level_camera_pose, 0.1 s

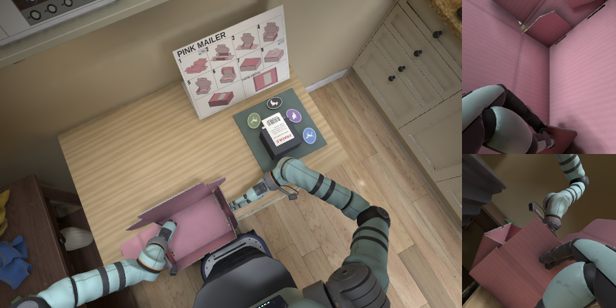R 42 976 100, -43 87 -23, -78 -49 -40, 81, tips 13 -11 103, 17 89 104, 4 90 105. L -217 1020 13, -20 98 9, -40 0 -92, 0, tips 13 -33 104, 14 -41 105, 5 -38 53. Base. Camera 1940, 0 96 27, 100 0 0
R510744275457587477422451460081t500500500i500500500m500500500 L446755253480598509460500408000t500500500i500500500m500500500 B500500500

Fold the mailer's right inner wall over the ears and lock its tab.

R509744275458588477422452459081t499499500 Lt506463476i509535472
